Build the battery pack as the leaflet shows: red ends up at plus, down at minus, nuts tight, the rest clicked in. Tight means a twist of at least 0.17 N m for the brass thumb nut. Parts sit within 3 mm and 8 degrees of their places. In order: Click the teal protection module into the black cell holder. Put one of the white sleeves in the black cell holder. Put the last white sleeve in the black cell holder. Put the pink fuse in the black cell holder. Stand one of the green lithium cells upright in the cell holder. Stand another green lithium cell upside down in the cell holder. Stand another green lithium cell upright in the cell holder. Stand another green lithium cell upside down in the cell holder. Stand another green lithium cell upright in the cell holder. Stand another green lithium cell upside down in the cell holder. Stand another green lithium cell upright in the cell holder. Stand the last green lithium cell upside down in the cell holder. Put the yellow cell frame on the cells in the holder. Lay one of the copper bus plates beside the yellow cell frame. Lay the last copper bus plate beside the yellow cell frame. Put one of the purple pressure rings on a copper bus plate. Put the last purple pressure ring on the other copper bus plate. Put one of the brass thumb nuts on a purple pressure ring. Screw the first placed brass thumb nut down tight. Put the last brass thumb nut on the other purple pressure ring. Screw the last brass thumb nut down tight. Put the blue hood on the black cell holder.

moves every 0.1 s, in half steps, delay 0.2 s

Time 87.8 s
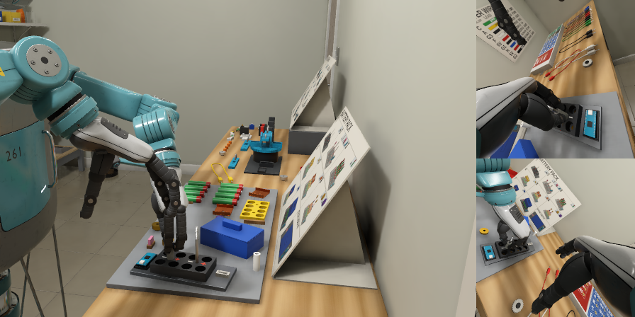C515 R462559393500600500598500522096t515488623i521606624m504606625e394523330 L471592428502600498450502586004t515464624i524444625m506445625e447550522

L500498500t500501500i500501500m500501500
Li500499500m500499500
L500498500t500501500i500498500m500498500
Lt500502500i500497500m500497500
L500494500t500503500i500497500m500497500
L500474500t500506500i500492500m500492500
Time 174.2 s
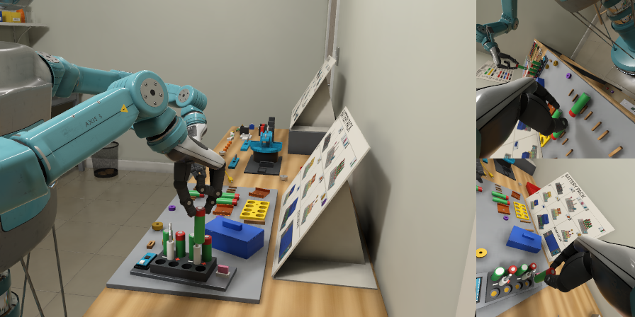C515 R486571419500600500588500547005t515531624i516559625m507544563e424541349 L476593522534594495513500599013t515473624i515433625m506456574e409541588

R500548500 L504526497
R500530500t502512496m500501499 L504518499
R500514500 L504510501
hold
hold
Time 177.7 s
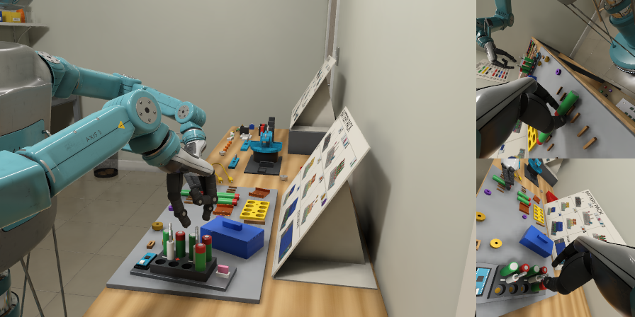C515 R482576426512599491574497568014t515526624i515568625m507543573e425544351 L476602521534594496513500599005t515467623i516439625m507455563e410543587

R482480532487466488500 L500472498t502491498i501508498
R482482532487466488500 L503446488499500504500t502496499i501505499
R482480532487468488500 L505428474501500510500t501497499i501504499
R482482530487468490500 L509430445503498523500m500500501
R482482530487466490500 L512444419504496533500
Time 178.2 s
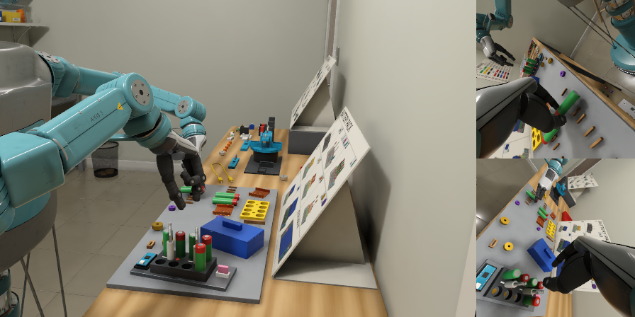C515 R478571434526596485549500587015t515525625i515568625m507543574e429540354 L476597520533594496513500599005t516467624i515438625m507455563e410542587

R484484530487466488500 L514460403503496537500m500500502e594496427
R484484530487466488500 L515470401503496539500e589492419
R484484530487466488500 L512476403503496539500e582492412
R482486530487466490500 L512480403503496539500e575494405
R484486530487468490500 L514486403503496539500e565496399
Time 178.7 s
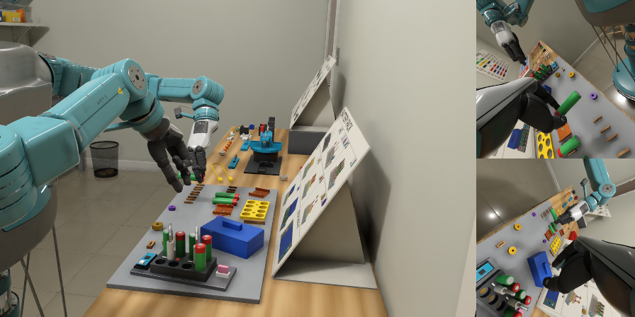C515 R474566442540590484521508597015t515525625i515568625m507543574e433536359 L478584500506600499510501600006t516468624i516438625m507455565e430540573

R484486530487468488500 L514488403501496536500
R484486530489466489500 L512490403501494536500t500494499i501506499
R484488530489466489500 L512492405503494537500t500493498i501507498m500500499
R486488529487466488500 L514494407503496537500t500492498i501509498
R488490529487466488500 L513496417502496533500t501491497i501510497m500500498
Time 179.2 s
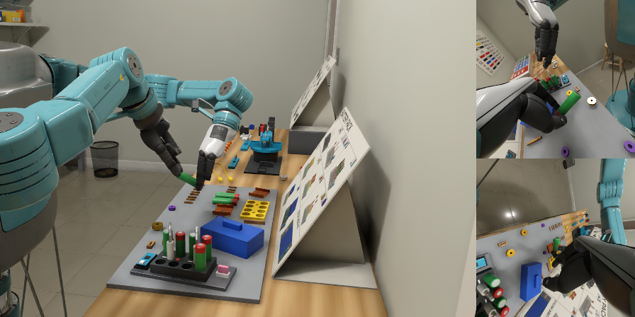C515 R470562450553584488493518598015t515525625i515568625m507543574e437533364 L480579475471596501506501600006t516468624i516438625m507455565e446539545

R492496529487468490500 L507498448501498520500t501489497i501511497
R497500526489470491500 L502500482i502511496
R498502518493480493500 Lt500491498i501509497
Lt500495499i500505498
R500500500 Lt500496499i500504499m500500501
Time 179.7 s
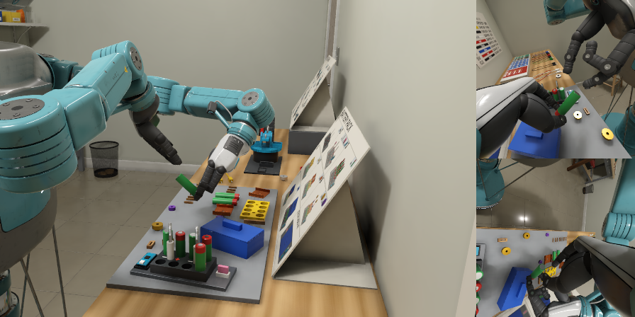C515 R468560458563577497467531589015t515525625i515568625m507543574e440530371 L481578458450586502504500600005t516467624i516439625m507455563e450538519

hold
Lm500500502
Lt501495499i501506499
hold
hold
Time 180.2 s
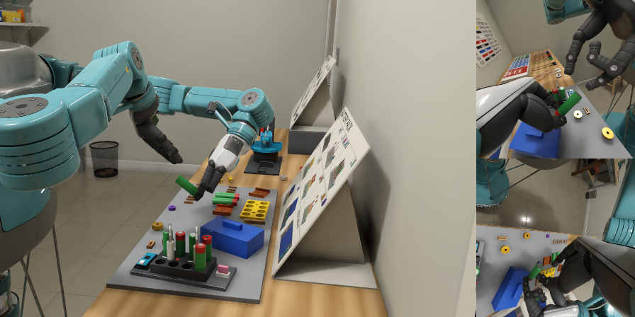C515 R468560459565576498464532588015t515525625i515568625m507543574e441530371 L482578458450587502503500600006t515467624i515438625m507455564e450538520

hold
R498524502498502488500
R494544501497502475500
R494550501497500473500
R500542502499500478500
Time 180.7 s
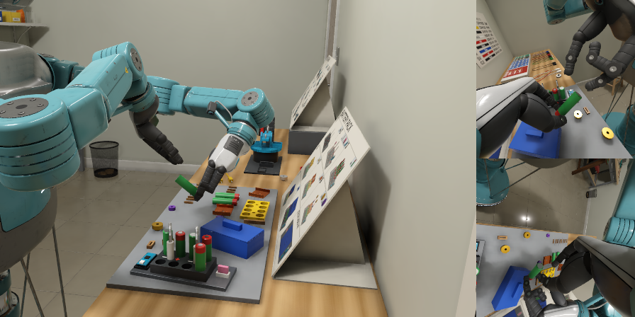C515 R468562459567574497466534588015t515525625i515568625m507543574e441531371 L482578458450587502503500600006t516468624i516439626m507455565e450538520

R508530501500500486500
R512520500e498502500
R510510497e498494498
Re498498498
R502500500
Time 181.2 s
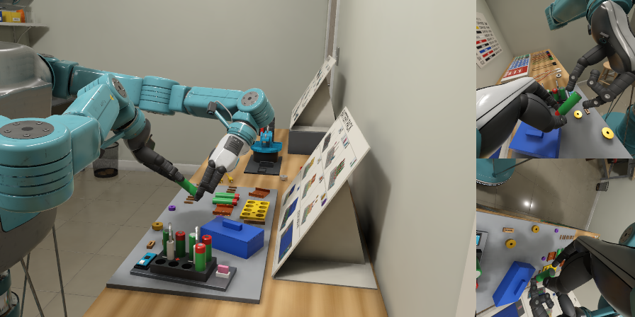C515 R469571459578562496472540587015t515525625i515568625m507543574e440536371 L482578458450587502503500600006t516468624i516439626m507455565e450538520

hold
hold
Rt500504500i500497500
Rt500506500i500495500
Rt500506500i500495500
Rt500505500i501494500
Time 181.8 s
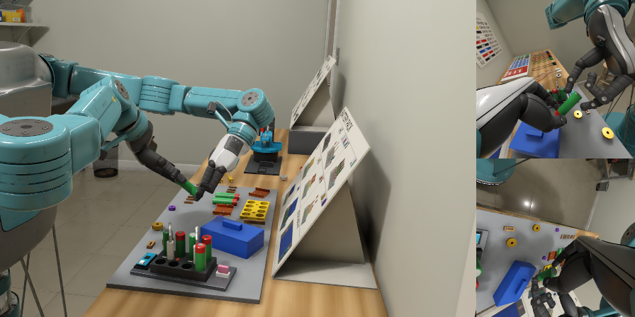C515 R470571459578562496472540587014t515526625i515568625m507543574e440536370 L482578458450587502503500600006t516468624i516439626m507455565e450538520

Rt500505500i501494500
Rt500501499i500498499
Rt500506498i500495498m500500499
Rt500511496i501490496m500500497
Rt501514496i502488496
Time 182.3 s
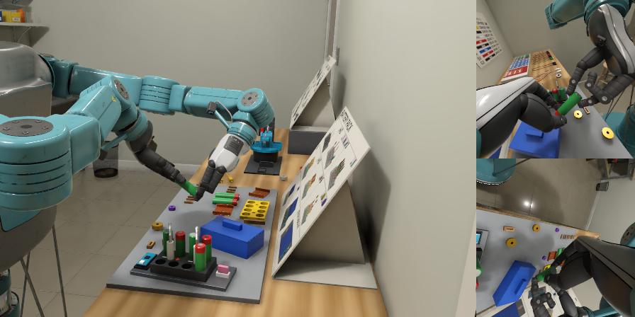C515 R470571459578562496472540587006t516531625i515562626m507543574e440536370 L482578458450587502503500600006t516468624i516439626m507455565e450538520

Ri502488496m500500497
Rm500500497 Lt500496499i501504499
Rm500500497 L502498500t500499500i500501500
Rm500500497 Lt500501500i500499500
Lt500501500i500499500
Rm500500497 L502498500t500502500i500498500
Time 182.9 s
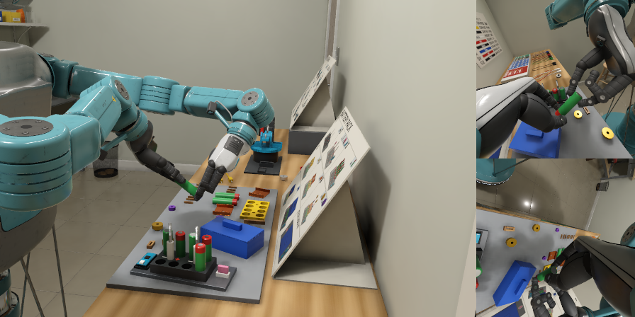C515 R470571459578562496472540587004t516533624i515561625m507543570e440536370 L482578458450587502503500600006t516468624i516438626m507455565e450538520

Lt500502500i499497500
Rm500500497 L502496500t500505500i499495500m500500501
L513482510t500504500m500499503
Rm500501498 L525470525500500498500t500501500i500499500m500501506
L527484556501502496500
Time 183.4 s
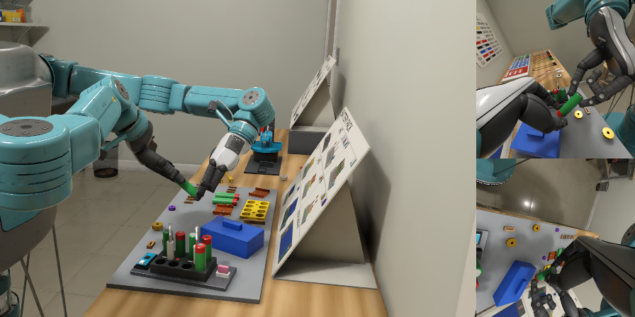C515 R470571459578563496472540587004t516533624i516561625m507544566e440536370 L482577458450587502503500600012t516472625i515434626m507455565e450537519

R501498496500502502500 L524508582499502492500
R506490483500504512500 L518524597499502492500m499500502
R510478465503504525500 L516530599499504492500m499500502e496508564
R514472453504506531500 L514532595501504494500m500500502e491504553
R517472448504506535500 L514532593501502492500m500500502
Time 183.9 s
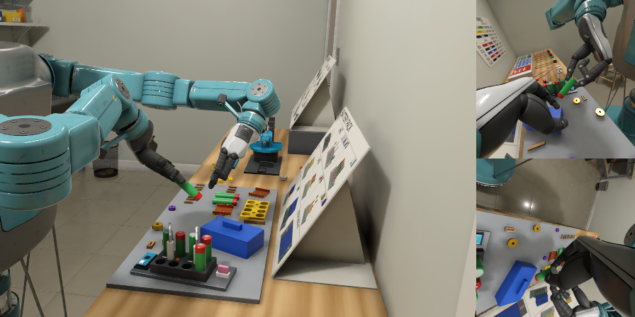C515 R471571457576565495472539588005t516533624i516561625m507545564e439535369 L488576474454589502504500600013t516473625i515433626m507456571e450536526

R517472448504506535500 L512534594501502492500m500500502
R517474448506506535500 L512534596499504492500
R517476448506508535500 L510534594499504494500
R519478448504508535500 L511534592501504494500
R518480450504506535500 L509534590501502494500
